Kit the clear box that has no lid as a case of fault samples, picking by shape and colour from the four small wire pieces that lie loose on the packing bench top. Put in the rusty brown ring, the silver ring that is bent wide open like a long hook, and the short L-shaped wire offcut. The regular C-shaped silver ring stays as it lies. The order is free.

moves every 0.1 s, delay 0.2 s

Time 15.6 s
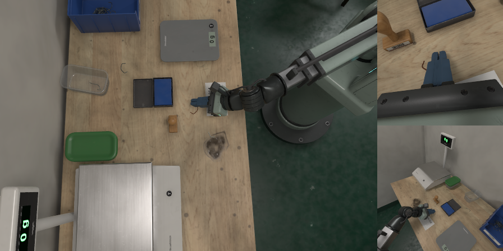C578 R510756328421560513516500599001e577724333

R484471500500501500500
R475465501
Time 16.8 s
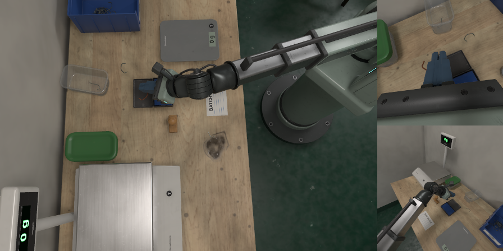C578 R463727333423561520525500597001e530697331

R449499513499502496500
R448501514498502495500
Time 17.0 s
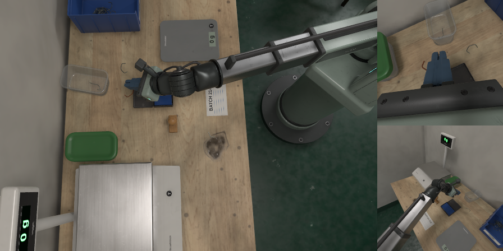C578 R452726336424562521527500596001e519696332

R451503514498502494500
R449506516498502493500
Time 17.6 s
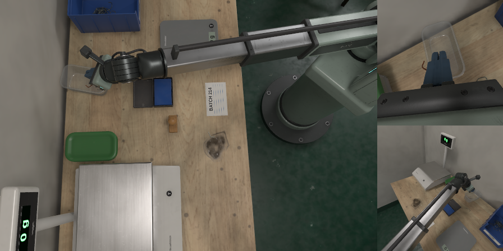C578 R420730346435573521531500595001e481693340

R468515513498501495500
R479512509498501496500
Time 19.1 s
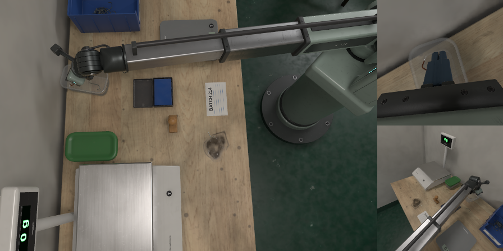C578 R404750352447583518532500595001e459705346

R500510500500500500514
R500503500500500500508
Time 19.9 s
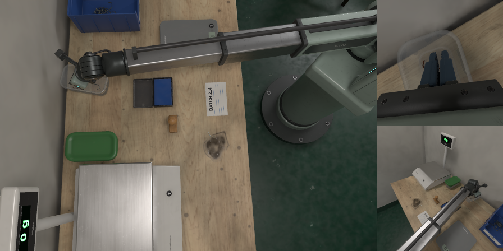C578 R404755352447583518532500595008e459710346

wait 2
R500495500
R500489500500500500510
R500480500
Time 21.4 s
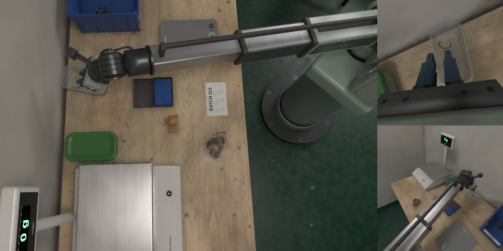C578 R424728338435575513521501598018e487690336

R547495473501492508500
R548497474501492508500
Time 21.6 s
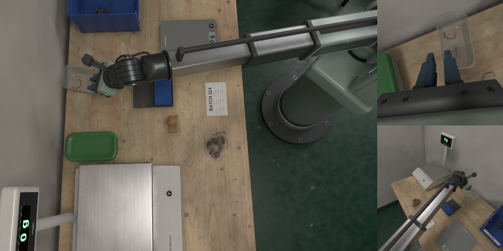C578 R433726332431571510515501599018e500691333

R548498475501493507500
R550498476501494506500
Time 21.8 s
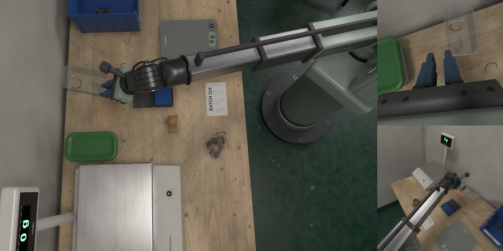C578 R443726326426567506509501600018e512693330

R550500478501494504500
R550502479500494502500
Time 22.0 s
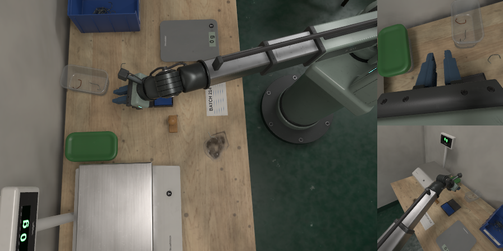C578 R454725321422563503504500600018e524695327

R552503480500495501500
R551504482500495500500
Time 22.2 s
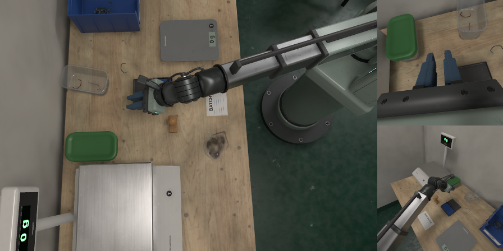C578 R465725316421561500500500600018e536696326

R553505482500495500500
R553507485500495500500
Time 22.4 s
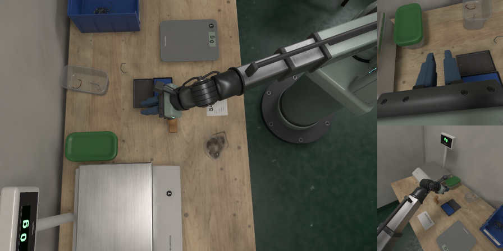C578 R476726312420560497496500600018e546697324

R552509487500496500500
R553511487500495500500
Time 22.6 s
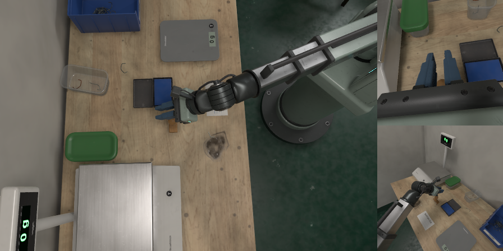C578 R487727309420560494493500600018e557699323

R551512489500495499500
R553515491500495499500
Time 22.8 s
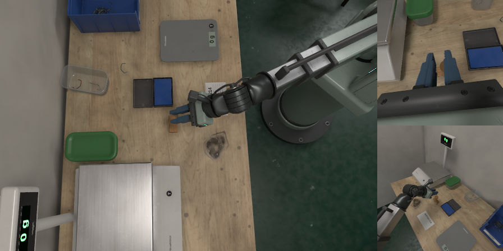C578 R499729306420560492490500599018e568701323

R552517493499495500500
R550521494499495500500
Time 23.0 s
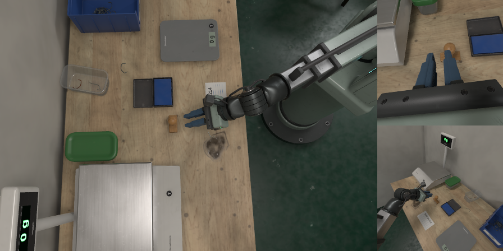C578 R510732304421560489486500599018e579704323

R548524495500496500500
R541526497500496499500
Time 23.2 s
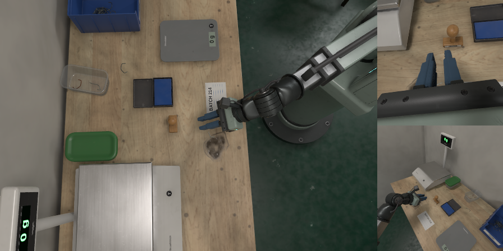C578 R521735302421560486482500598018e589708325

R533524498500497499500
R522518499500498500500
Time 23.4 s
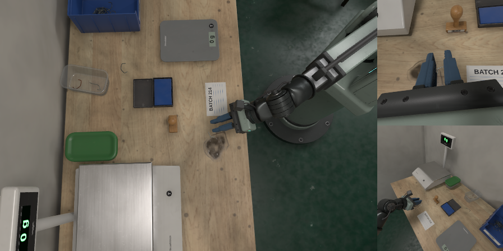C578 R531741302422560484480500598018e597713326

R513512500500499500500
R506506500
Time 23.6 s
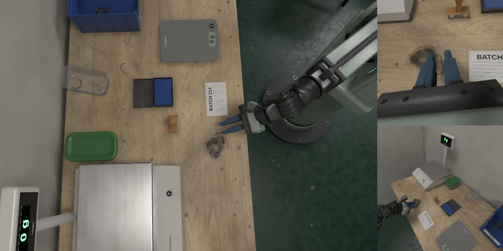C578 R537746301422560482477500597018e602716327

hold
hold
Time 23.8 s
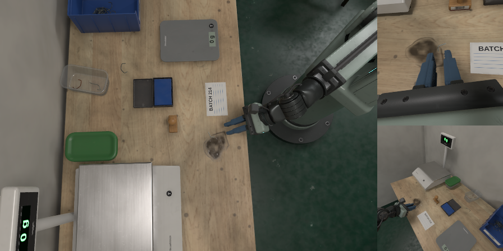C578 R539748301422560482477500597018e603718328

hold
R495502498
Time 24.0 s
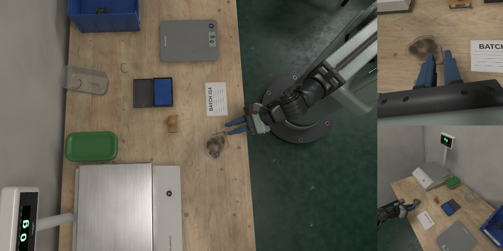C578 R539748301422560482477500597018e603717327

R489505496
R481508493500499500500
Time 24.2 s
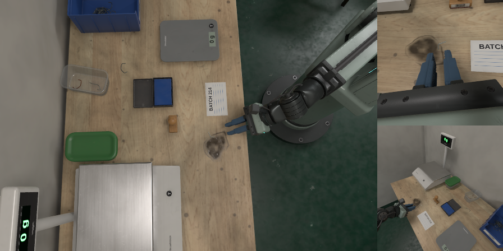C578 R539748301422560482477500597018e603718327

R475511491
R474513491
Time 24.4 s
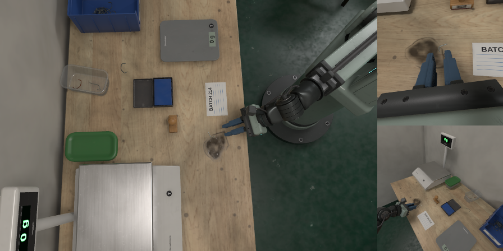C578 R535750300422560481476500597018e599719326

R478513493500500499500
R486512495
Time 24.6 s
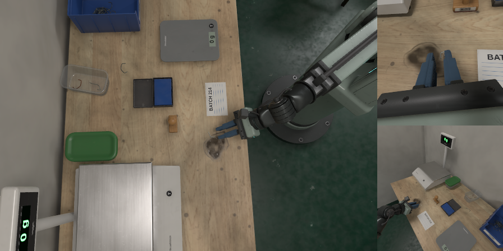C578 R529753298423560481476500597018e594721324

R493509498
R498505500
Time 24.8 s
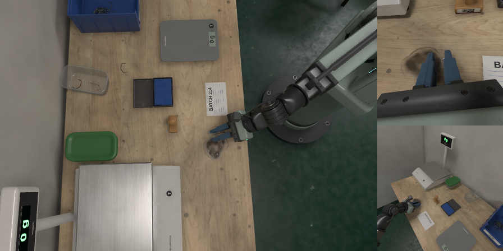C578 R526755296423561481476500597018e590723322

R500503500
hold
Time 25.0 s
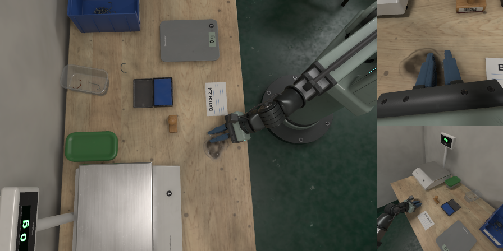C578 R525757296423561481476500597018e589724322

hold
R500502500500500500482
hold
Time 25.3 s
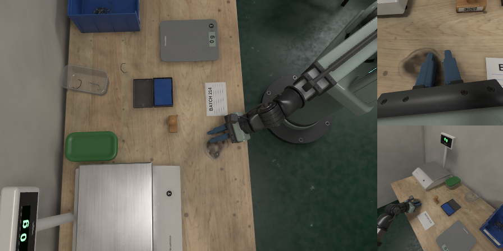C578 R525757296423561481476500597018e590724322

hold
hold
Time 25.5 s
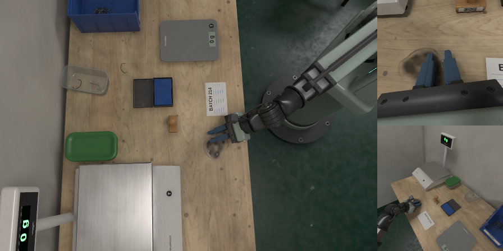C578 R525757296423560481476500597018e590724322

hold
R500502500
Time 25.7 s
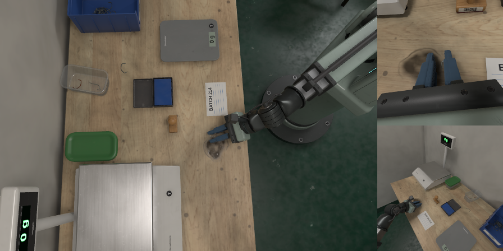C578 R525757296423560481476500597011e590724322

hold
hold
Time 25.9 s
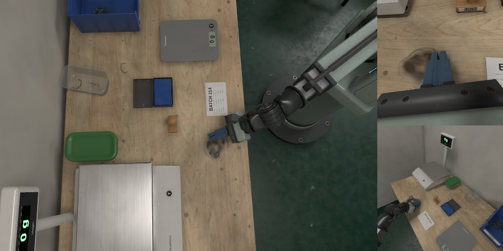C578 R525757296423560481476500597001e590724322

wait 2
R498496500
R495489501
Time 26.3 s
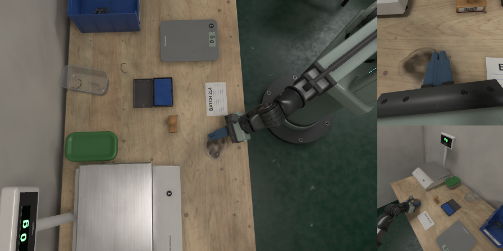C578 R525757296423560481476500597001e590724322

R489479502500501500500
R481471503500502500500
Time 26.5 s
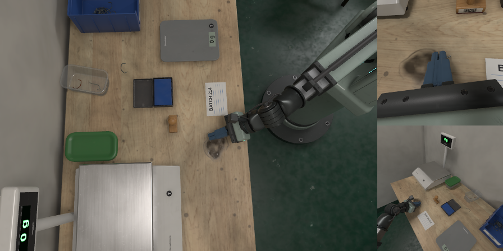C578 R524755296423561481476500597001e589722322

R472465504500503500500
R464464505500504500500
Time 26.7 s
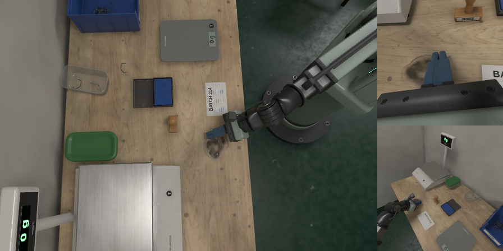C578 R521749297423561482477500597001e585717322

R458468507500504500500
R453472510500504500500
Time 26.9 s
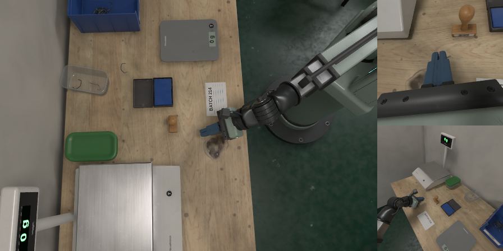C578 R513741298422561484480500598001e579711321

R452478512500505500500
R449481514500505501500
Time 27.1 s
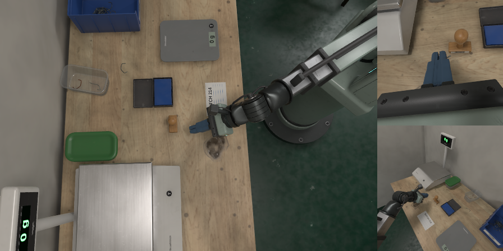C578 R504735300422561486483500598001e569705321

R448485515500505501500
R448488517500505500500
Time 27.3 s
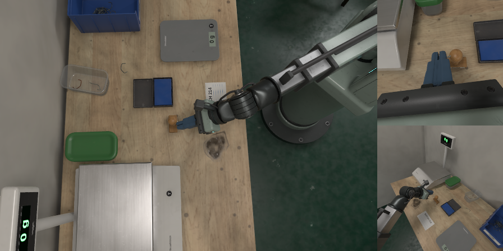C578 R493731303422561489486500599001e559701321

R449491518501505500500
R448493520501505500500
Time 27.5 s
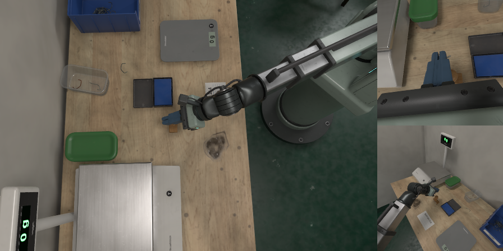C578 R482728306421561492490500599001e549699322

R449496521500505499500
R451497523500505498500
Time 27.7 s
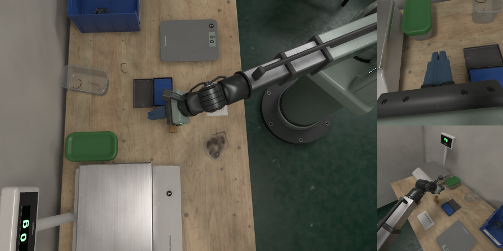C578 R470726310421561495494500600001e538697324

R450499525500504496500
R452501525501503494500
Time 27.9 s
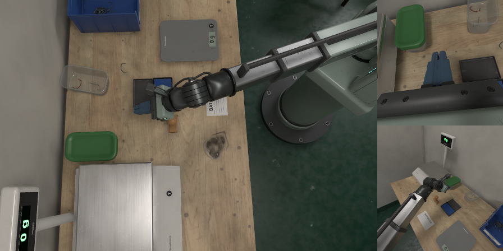C578 R459726315422563498497500600001e527696326

R452503526501503493500
R454505526500503492500
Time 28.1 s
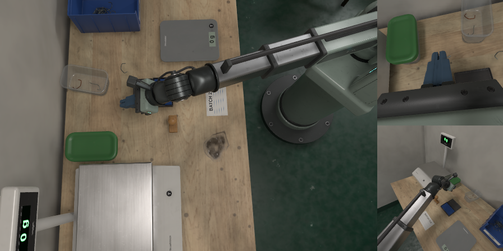C578 R449726321425566500499500600001e515694329

R454507528500503491500
R455509529500502491500
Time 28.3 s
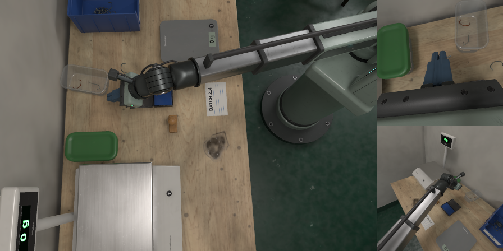C578 R439727326429570502502499600001e503692333

R456511529500502492500
R459513529499502492500
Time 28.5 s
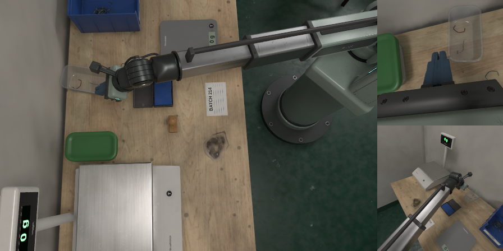C578 R429729333434575503503499600001e490691338

R463515527499502492500
R471514522499502494500
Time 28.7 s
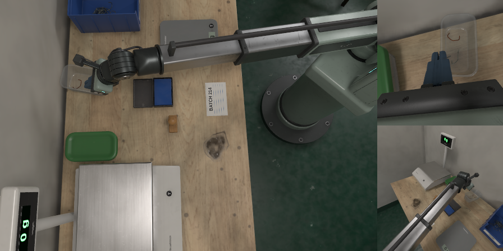C578 R420732339439579503505500600001e479692343

R480511516500501496500
R487508511500501497500
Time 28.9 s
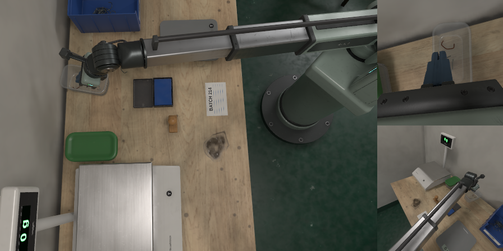C578 R413735344443582503506500600001e470693347

R495504505
R499502502500500500500
